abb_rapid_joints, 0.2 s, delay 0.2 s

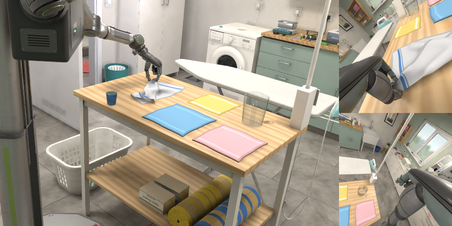R joints 118 4 40 12 -116 29, 708 70 1697, 0 0 -100, 100 0 0, 114, tips 18 -13 147, 25 124 148, 5 125 149, -15 125 145, -33 123 122. L joints 0 57 54 98 -47 -63, 465 773 882, 3 -1 -100, -98 21 -3, 13, tips 18 -32 148, 18 -75 150, 7 -52 88, -12 -48 78, -25 -47 71. Torso joints 928. Camera 369 -1371 1618, 9 91 -41, 100 -7 7
T_ROB_R: MoveAbsJ [117.8,3.9,40.3,12.2,-116.4,29.4], vmax, fine, tool0;
T_ROB_R: g_MoveTo 114.2;
T_ROB_R: Set_thumb [17.7,-12.7,147.0];
T_ROB_R: Set_index [25.1,124.1,148.4];
T_ROB_R: Set_middle [4.7,124.6,149.1];
T_ROB_R: Set_ring [-14.9,125.1,144.7];
T_ROB_R: Set_little [-33.4,122.9,122.4];
T_ROB_L: MoveAbsJ [0.3,57.5,53.6,98.4,-47.5,-62.9], vmax, fine, tool0;
T_ROB_L: g_MoveTo 13.4;
T_ROB_L: Set_thumb [17.9,-32.2,148.3];
T_ROB_L: Set_index [18.3,-74.8,149.8];
T_ROB_L: Set_middle [7.0,-52.1,88.4];
T_ROB_L: Set_ring [-11.6,-47.9,78.4];
T_ROB_L: Set_little [-25.1,-46.6,71.2];
Set_torso [928.4];

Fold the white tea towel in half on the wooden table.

T_ROB_L: MoveAbsJ [-0.7,57.8,53.8,99.5,-47.3,-63.5], vmax, fine, tool0;
T_ROB_L: g_MoveTo 0.1;
T_ROB_L: Set_thumb [18.0,-41.3,148.4];
T_ROB_L: Set_index [20.0,-63.5,149.9];
T_ROB_L: Set_middle [6.9,-52.4,87.9];
T_ROB_L: Set_ring [-11.7,-48.0,77.8];
T_ROB_L: Set_little [-25.6,-46.7,70.6];
